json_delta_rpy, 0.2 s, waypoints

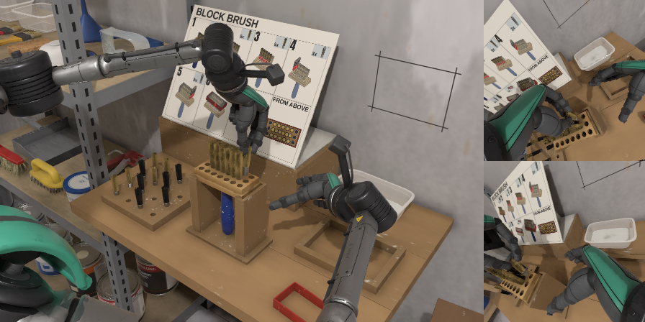R 615 -166 146, -19 86 -47, 98 13 -17, 96, tips 15 -12 123, 21 106 124, 4 106 125, -12 107 122, -28 104 102. L 603 -72 222, -20 -2 -98, -98 -9 20, 5, tips 16 -35 124, 24 -57 125, 7 -55 125, -10 -43 56, -22 -42 51. Base. Camera -27 -575 692, 66 54 -53, 63 -78 -1

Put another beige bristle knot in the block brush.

{"right": {"thumb": {"thumb_x": -0.1, "thumb_y": 0.0, "thumb_z": 0.0}, "index": {"index_x": 0.1, "index_y": 0.0, "index_z": 0.0}, "middle": {"middle_x": -0.1, "middle_y": 0.0, "middle_z": 0.0}, "ring": {"ring_x": -0.1, "ring_y": 0.0, "ring_z": 0.0}, "little": {"little_x": -0.1, "little_y": 0.0, "little_z": 0.0}}, "left": {"position": {"x": 0.0, "y": -0.1, "z": 0.1}, "grip": 0.05, "thumb": {"thumb_x": 0.0, "thumb_y": 1.0, "thumb_z": 0.0}, "index": {"index_x": 0.0, "index_y": -1.0, "index_z": 0.0}, "middle": {"middle_x": 0.0, "middle_y": -1.0, "middle_z": 0.0}, "ring": {"ring_x": -0.1, "ring_y": -0.2, "ring_z": -0.1}, "little": {"little_x": 0.3, "little_y": 0.0, "little_z": -0.1}}, "base": {"forward": -0.1, "left": 0.0, "turn_left": 0.0}}
